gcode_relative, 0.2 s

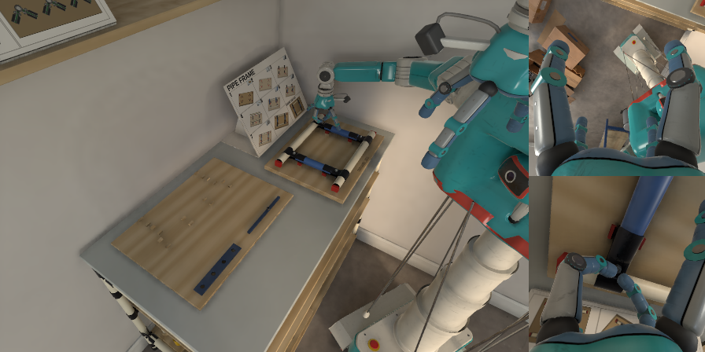R 43 -747 858, -3 6 -100, 99 10 -3, 7, tips 0 -9 111, 96 0 108, 0 11 113, -96 0 108. L 417 -17 1390, 0 0 -100, 0 -100 0, 126, tips 0 73 123, 73 0 123, 0 -73 123, -73 0 123. Base. Camera 770 129 1616, -33 -64 -70, -89 45 0

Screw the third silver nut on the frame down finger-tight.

T1 G91 G1 X0.2 Y0.2 Z0.4 A0.2 B-1.6 C25.3 S6.0
